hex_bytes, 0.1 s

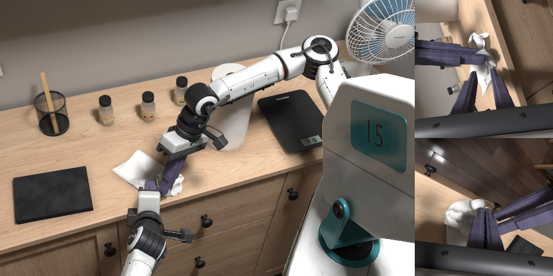R -11 1072 748, -27 92 -29, -65 -40 -65, 2. L -49 1069 729, -3 53 85, 0 85 -53, 27. Camera 1962, 7 76 65, 100 -9 0

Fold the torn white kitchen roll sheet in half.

806818778800800800FFF7ED80974886A864832C55
